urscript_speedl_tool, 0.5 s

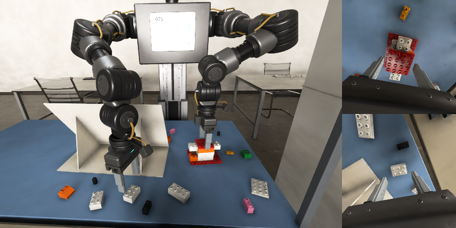R -135 365 372, 0 100 0, -35 0 -94, 62. L 130 352 562, 0 100 1, 8 1 -100, 76. Base. Camera 436, -1 38 92, 100 2 0

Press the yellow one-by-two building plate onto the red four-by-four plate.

speedl(in_tool([0.000, 0.000, 0.000, 0.00, 0.00, 0.00]), a=5) # right
rq_move(111) # right
speedl(in_tool([0.139, -0.012, -0.018, -0.02, 0.00, 0.34]), a=5) # left
rq_move(80) # left
set_base([0.000, 0.000, 0.000])
